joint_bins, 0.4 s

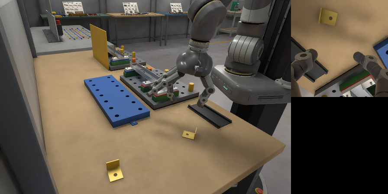R joints -38 3 -2 127 -19 54 41, 396 221 968, 8 -2 -100, 96 -28 8, 71, tips 0 -56 176, 30 124 157, 0 38 178, -30 125 157. Torso joints 699. Base. Camera 614 757 1282, -12 -87 -48, -99 12 3

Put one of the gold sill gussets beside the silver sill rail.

105 154 142 114 119 123 210 66 128 138 128 128 128 128 128 119 128 128 128 128 128 128 128 128
